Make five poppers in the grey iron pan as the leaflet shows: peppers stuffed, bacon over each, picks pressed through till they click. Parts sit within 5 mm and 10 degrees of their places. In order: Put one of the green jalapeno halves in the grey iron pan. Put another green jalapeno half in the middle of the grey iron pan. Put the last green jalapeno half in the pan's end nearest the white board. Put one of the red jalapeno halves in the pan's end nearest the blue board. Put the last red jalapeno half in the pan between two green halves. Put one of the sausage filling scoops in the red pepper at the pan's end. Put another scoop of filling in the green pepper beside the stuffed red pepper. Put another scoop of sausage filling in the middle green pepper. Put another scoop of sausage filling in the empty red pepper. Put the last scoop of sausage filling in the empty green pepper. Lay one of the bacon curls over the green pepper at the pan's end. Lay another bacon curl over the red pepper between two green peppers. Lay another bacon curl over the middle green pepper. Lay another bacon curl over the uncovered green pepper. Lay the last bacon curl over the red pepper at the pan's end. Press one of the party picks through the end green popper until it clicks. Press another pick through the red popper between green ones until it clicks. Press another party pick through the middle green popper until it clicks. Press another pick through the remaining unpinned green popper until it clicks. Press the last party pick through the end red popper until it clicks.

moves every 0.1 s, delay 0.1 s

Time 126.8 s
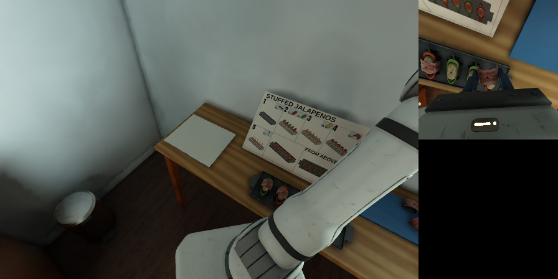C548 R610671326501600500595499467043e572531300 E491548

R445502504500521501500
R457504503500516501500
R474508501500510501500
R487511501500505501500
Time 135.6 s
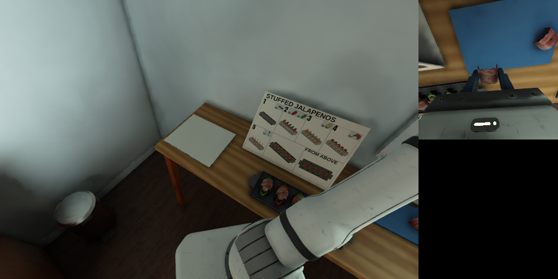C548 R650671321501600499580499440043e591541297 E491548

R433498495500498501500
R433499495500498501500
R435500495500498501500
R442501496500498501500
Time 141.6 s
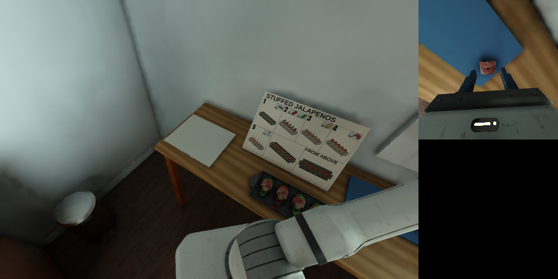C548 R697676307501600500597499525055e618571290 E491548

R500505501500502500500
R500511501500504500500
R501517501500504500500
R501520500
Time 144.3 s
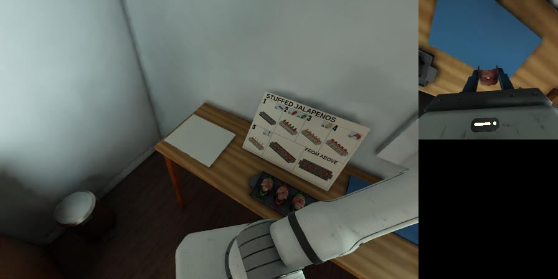C548 R669671307501600500600499492043e604551290 E491548

R432499500500520501500
R433500502500519501500
R434501502500519501500
R436501502500519501500
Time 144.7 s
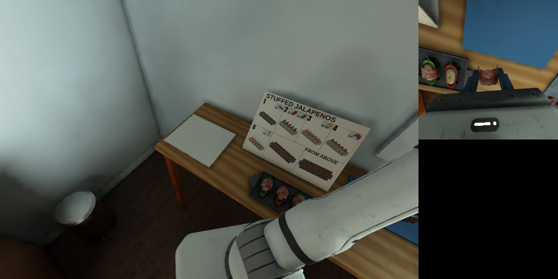C548 R641671308501600500593499464043e590539291 E491548

R438500502500519501500
R446501501500516500500
R458504501500512500500
R474508500500507501500
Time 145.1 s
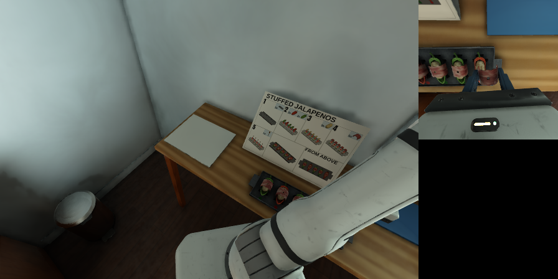C548 R622671308501600500585499447043e579532291 E491548

R487510500500504501500
R495509500
R498506501
R500503500
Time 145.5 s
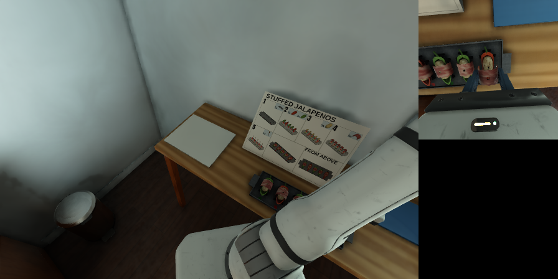C548 R618675309500600500583499444043e580533293 E491548

hold
hold
hold
hold
R500504500
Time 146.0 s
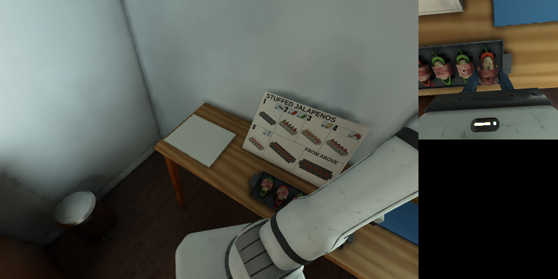C548 R619675308500600500583499444043e581533292 E491548

R499509499
R499512499
R500511499
R500511499
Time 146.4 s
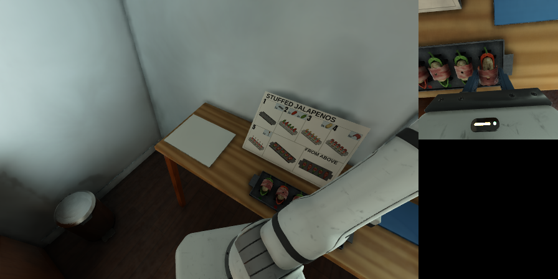C548 R619680308500600500583499444043e584535294 E491548

R500510499
R499511499
R499510500
R499510500
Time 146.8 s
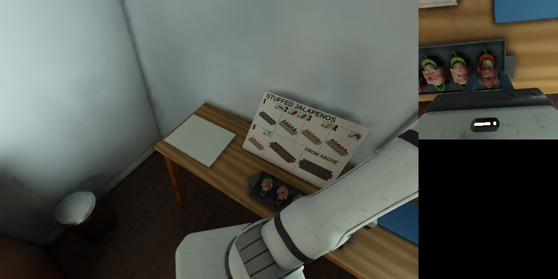C548 R618684308500600500583499444043e588538295 E491548

R500510500
R500508500
R500506500500500500515
R500503500500500500512
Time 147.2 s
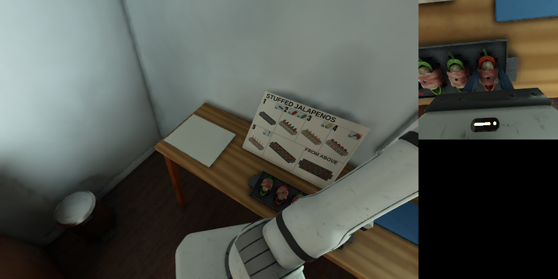C548 R618688308500600500583499444044e590541296 E491548

hold
hold
hold
hold
R500494500
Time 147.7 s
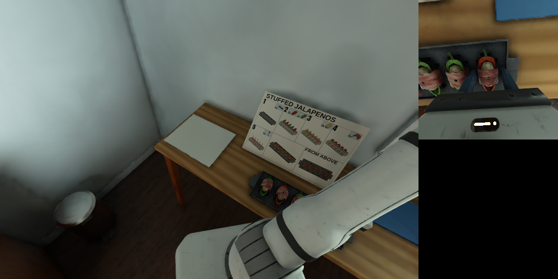C548 R618688308500600500583500444055e591541296 E491548

R500487500
R501475500
R501467499
R500465499
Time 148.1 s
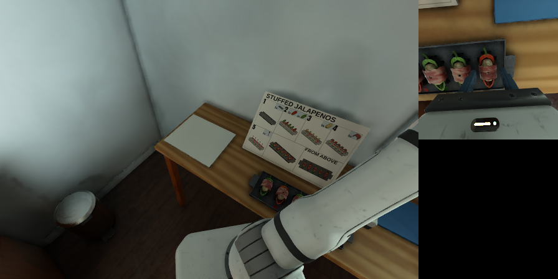C548 R619678308501600500583499444055e583535293 E491548

R498469499
R499477500
R500484500
R501491500
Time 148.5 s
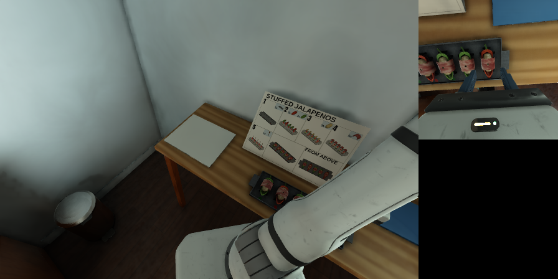C548 R618668308501600500583499444055e575529290 E491548

R500495500
hold
R500499500
hold
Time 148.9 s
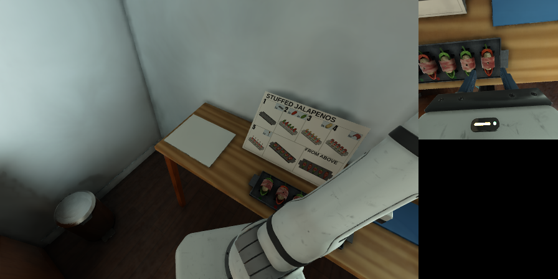C548 R618667307500600500583500444055e573529289 E491548

hold
B500500503
B498500512
B496500526
R500500500 B494500543
R499500501 B492500559
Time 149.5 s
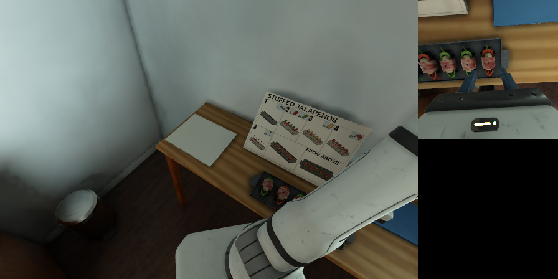C548 R618667308500600500583500444055e573529289 E491548

B489499573
R500500500 B488499586
B488499598
B487498608
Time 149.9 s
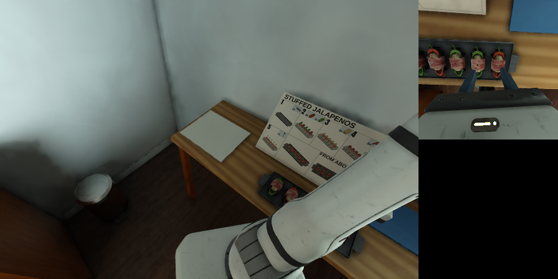C548 R618667308500600500583500444055e573529289 E491548

B486496611
B488498610
B489498606
R497499503 B487494596
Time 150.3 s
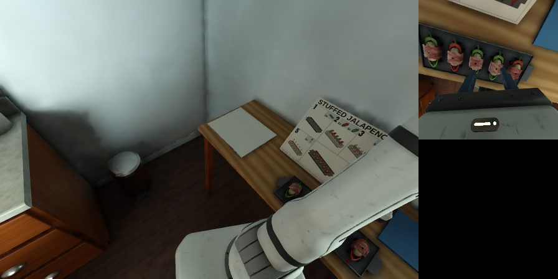C548 R618667308500600500583500444055e573529290 E491549

B487493582
R502501498 B492498562
R496499502 B494497550
B497495534
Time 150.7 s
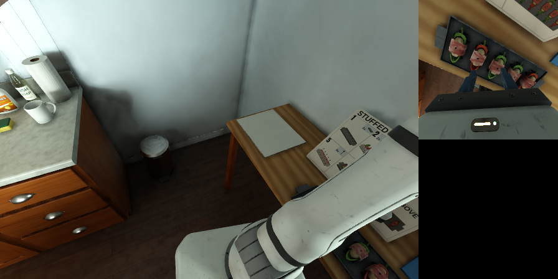C548 R619667307501600499583499444055e575528289 E491548

B500496521
B499495513
R499499500 B494495509
B487495506
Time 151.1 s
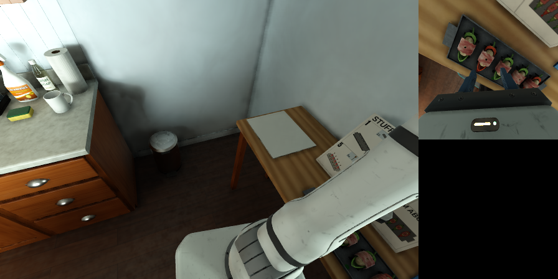C548 R619667307501600499583499444055e574529288 E491548

B481496503
B475496501
B469496500
B464497500
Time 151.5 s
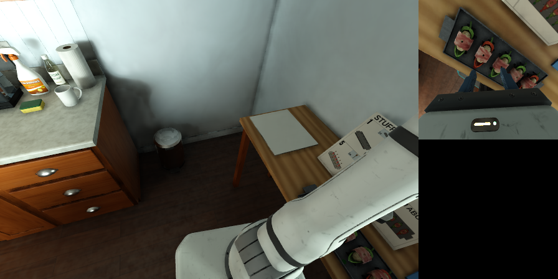C548 R618667307500600500583499444055e573529289 E491548

R500500499 B459497501
B455498503
B451498505
B448498508
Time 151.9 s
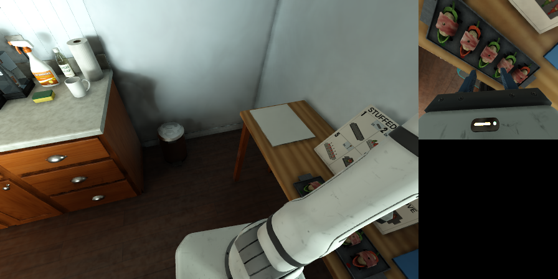C548 R618667307500600500583499444055e574529287 E491548

B445498510
B444498511
B443498512
B442498512
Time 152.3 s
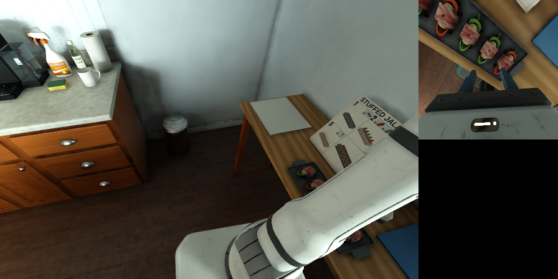C548 R618667307500600500583499444055e574529289 E491548

B443498513
B444498513
B446498513
B448498512
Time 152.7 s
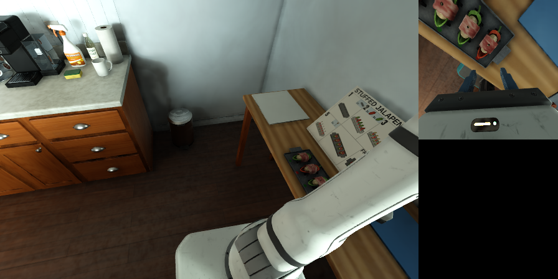C548 R618667307500600500583499444055e574529289 E491548

B453498511
B457498510
B460497507
B465497505
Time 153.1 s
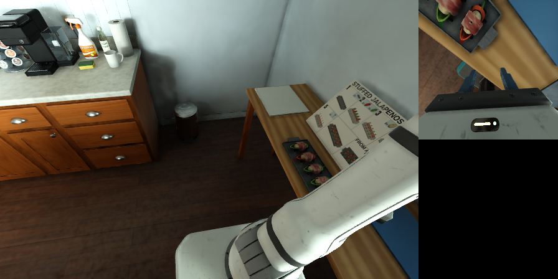C548 R618667307500600500583500444055e573529289 E491548

B471498503
B476497500
B482497499
B489497498
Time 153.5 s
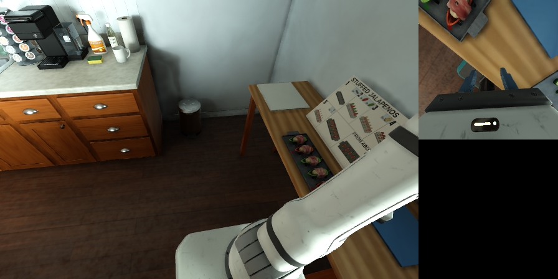C548 R618667308500600500583500444055e573529289 E491548

B495497497
hold
hold
hold
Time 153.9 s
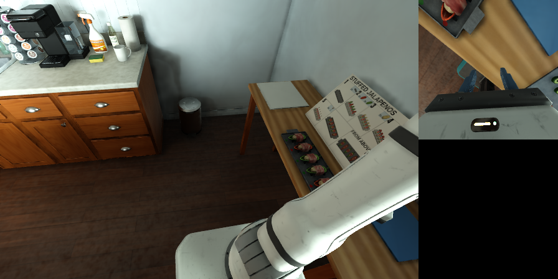C548 R618667307500600500583500444055e573529289 E491548

B500500500 E495500
E478499
E451498
E418497
E388495
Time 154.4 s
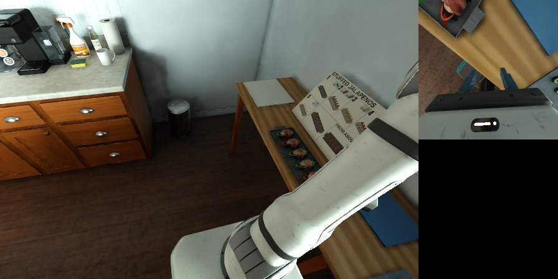C548 R599667331500600500593499463055e560529304 E478548

E363494
E345493
E337493
E337493
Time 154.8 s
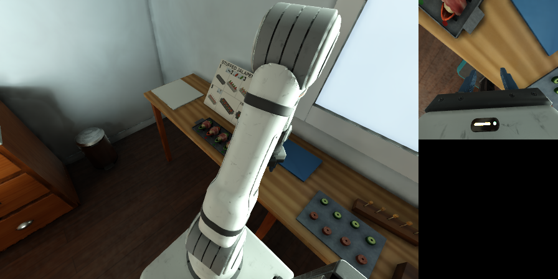C546 R521667371501600500597499526055e505529325 E442546

E348494
E366495
E393496
E425497
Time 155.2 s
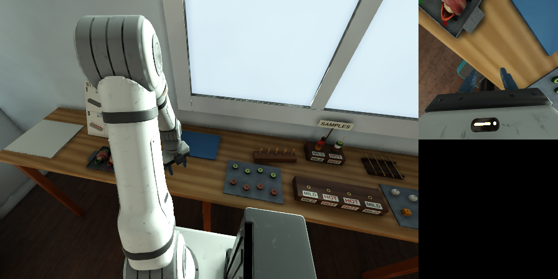C545 R445668361500600500569500573055e455530314 E410545

hold
hold
hold
hold
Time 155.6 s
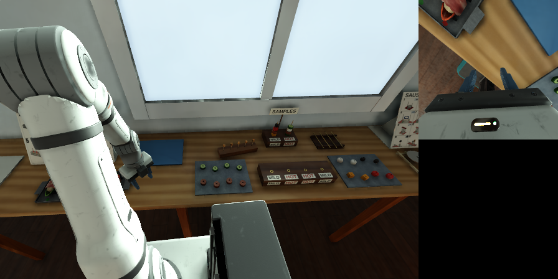C544 R432668354500600500561500579055e447530309 E404545

hold
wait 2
R504497502500501500471
R509495506500503500500
R521495515500506500500
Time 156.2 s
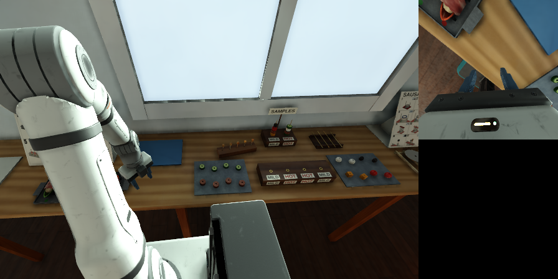C544 R434667356500600500563500578043e449529308 E404545

R532498523500509500500
R543499532500513500500
R549498537500515500500
R553498538500515499500
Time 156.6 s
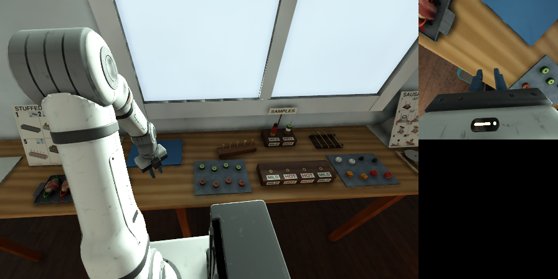C544 R453666370500600500577500564026e456531314 E404545

R554499537500515499500
R555500536500515499500
R555500536500516499500
R554499536501516499500
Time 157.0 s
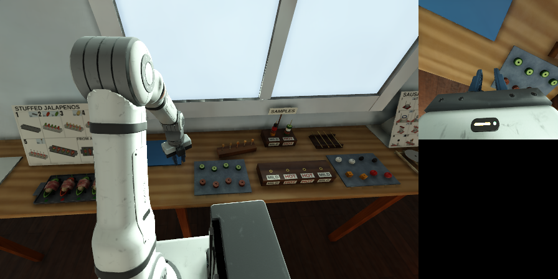C544 R475666385500600500589500546026e467537323 E404545

R553499536501515499500
R553499536501515500500
R553499537500516500500
R553498537500515499500
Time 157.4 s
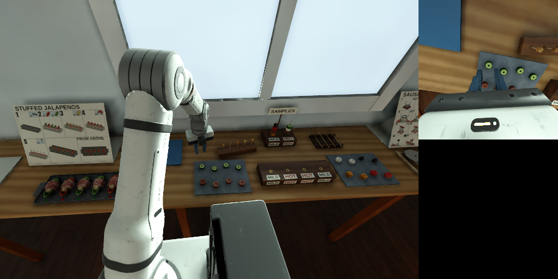C544 R495665398500600500596500527026e478545331 E404545

R551498535500514499500
R544500530501512499500
R534503524501510499500
R520507515500506499500
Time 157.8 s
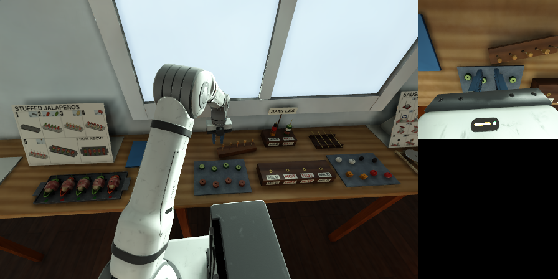C544 R513665411501600500599499510026e487554338 E404545

R509510508500503500500
R502509504
R500506501
hold
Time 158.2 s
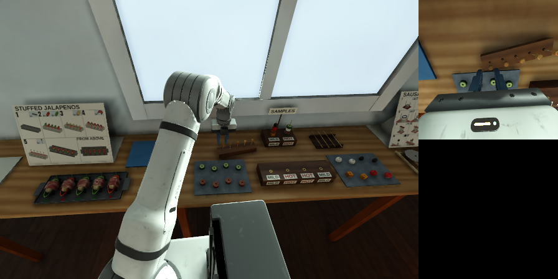C544 R516669413501600500600499507026e489558340 E404545

hold
hold
R503503500
R505507501
R505513501
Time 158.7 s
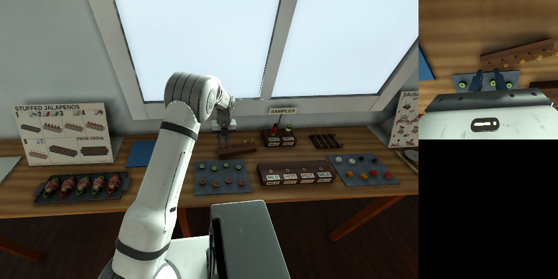C544 R517670413501600500600499507026e490559341 E404545

R503517500
R502515500
R501511500
R500507500
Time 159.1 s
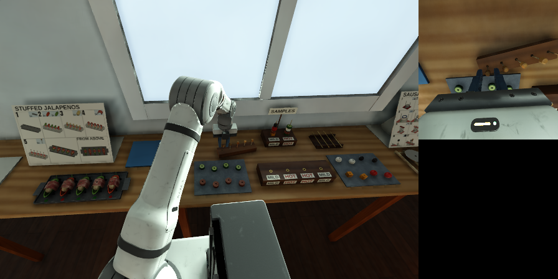C544 R518676413501600500600499507026e491562343 E404545

R499505500
hold
hold
R500499500500501500474
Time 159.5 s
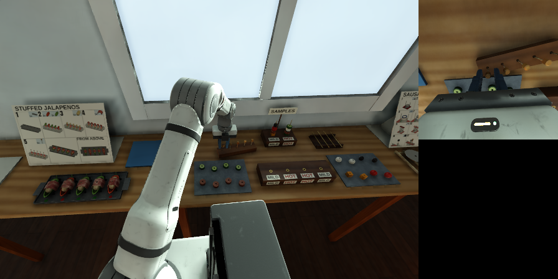C544 R518678413501600500600499507026e491563343 E404545

hold
R500500500
hold
hold
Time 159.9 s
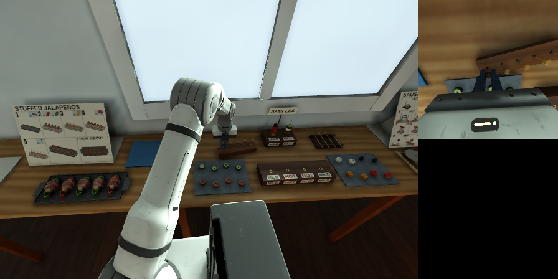C544 R518678413501600500600499507011e491563344 E404545

hold
hold
hold
R501494499
R501488499
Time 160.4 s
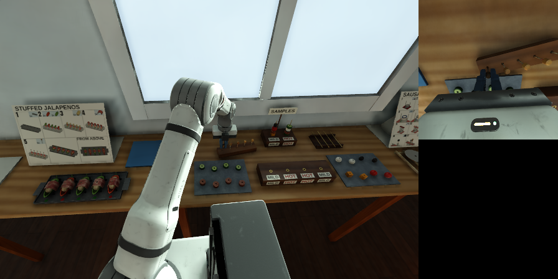C544 R518677413500600500600500507011e491563343 E404545

R500482500
R500480500
R500481501
R500484501
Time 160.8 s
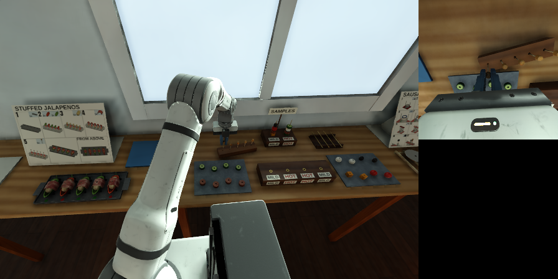C544 R518669413501600500600499507011e490559341 E404545

R499489500
R500493500
R500496500
hold
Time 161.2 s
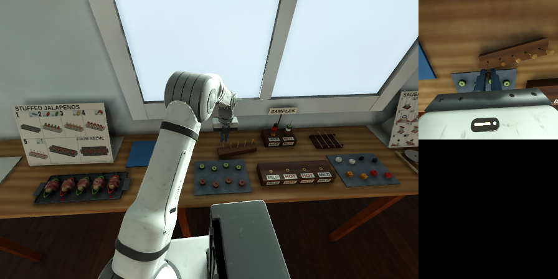C544 R518666413501600500600499507011e490557340 E404545

hold
hold
R495498498
R489495497
R474495493
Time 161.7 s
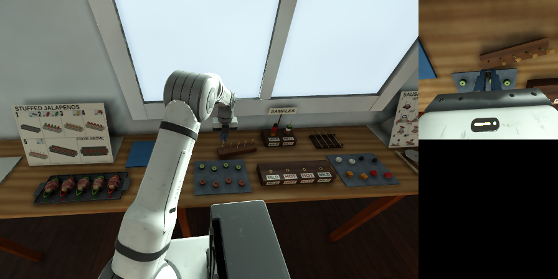C544 R516665413501600500600499507011e489556339 E404545

R459498489
R446501486
R439502484500499500500
R435501482
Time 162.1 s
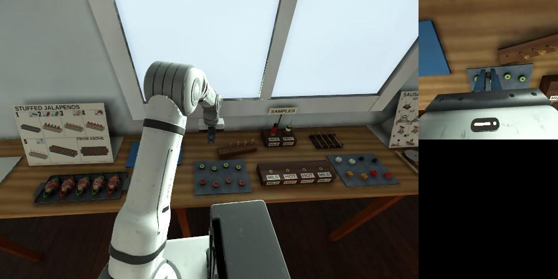C544 R495665407501600500600499507011e478549336 E404545

R434499482
R435499483
R436500484
R436501484
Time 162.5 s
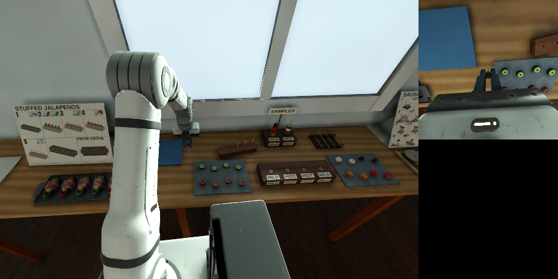C544 R465665399501600500600499507011e465543331 E404545

R435500484
R435501483
R436501483
R436501482
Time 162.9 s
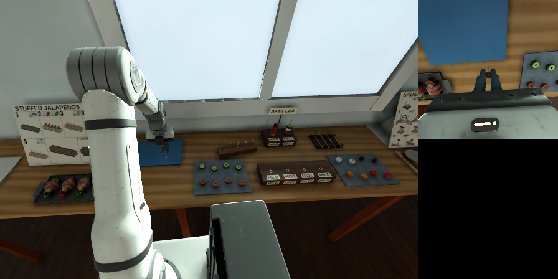C544 R441665393501600500600499507011e452541328 E404545

R435501482
R434501482
R435501483
R436500483
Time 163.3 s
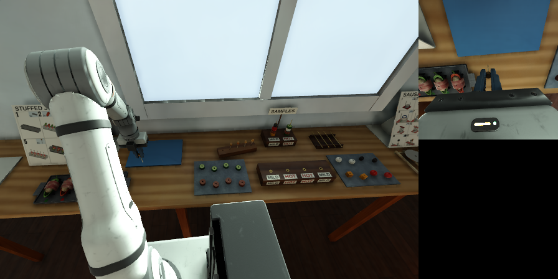C544 R414666386501600500600499507011e438541324 E404545

R436500482
R435499481
R434498482
R434498482
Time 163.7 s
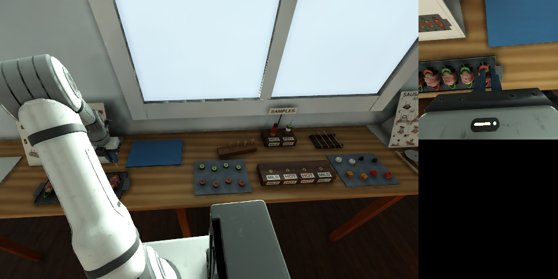C544 R387665378501600500600499507011e425544321 E404545

R435499483
R435500483
R435500483
R436501483
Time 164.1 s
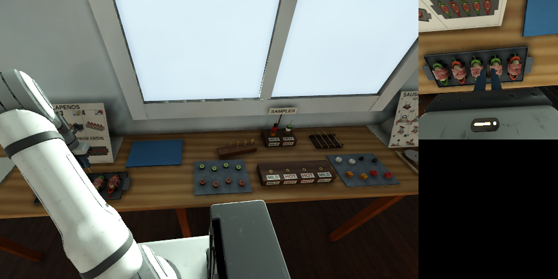C544 R360665371501600500600499507011e411550317 E404545

R437501483
R438500484
R440499484
R449499486
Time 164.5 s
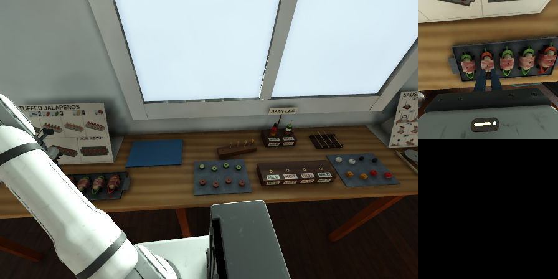C544 R334665364501600500600499507011e398560315 E404545

R459500489
R474504493
R485508496
R494508499
